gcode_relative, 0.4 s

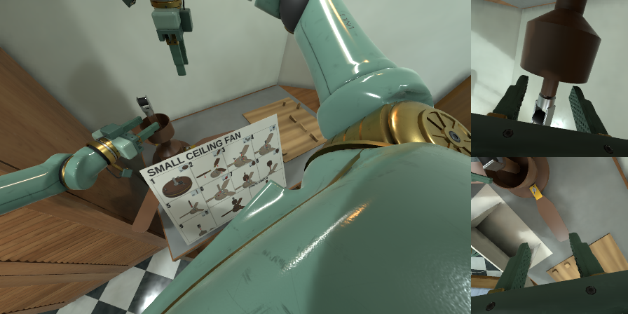R 531 -280 1188, 1 0 -100, 75 -66 1, 52. L 555 -123 1061, 34 -93 -16, 94 35 0, 56. Base. Head -46 54. Camera 106 -53 1393, 40 -42 -81, -72 -70 0

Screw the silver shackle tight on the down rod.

T1 G91 G1 X-3.8 Y-9.5 Z1.2
T2 G91 G1 X-9.8 Y56.9 Z37.0 A-2.3 B1.4 C5.5 S55.7
